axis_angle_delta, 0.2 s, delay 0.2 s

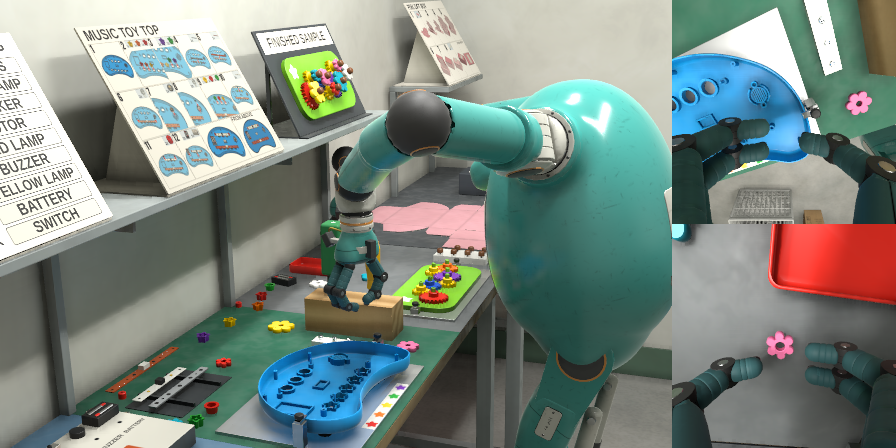R 602 -241 32, 0 0 -100, 97 24 0, 35, tips 0 -27 129, 12 25 130, -12 26 130. L 282 361 123, 0 0 -100, -35 -94 0, 25, tips 0 21 130, 12 -20 131, -12 -20 130. Base. Camera -389 1736 677, 45 -86 -25, -89 -45 -3

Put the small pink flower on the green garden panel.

right position: -0.4 0.1 -2.7; rotation: 0.00 0.04 -1.00 1.8; gripper: 3.5; thumb: 0.0 0.0 0.1; index: 0.0 0.0 0.0; middle: 0.0 -0.1 0.0
left position: 0.0 0.0 0.0; thumb: 0.0 0.0 0.0; index: 0.0 0.0 0.0; middle: 0.0 0.1 0.0
base: 0.0 0.0 0.0
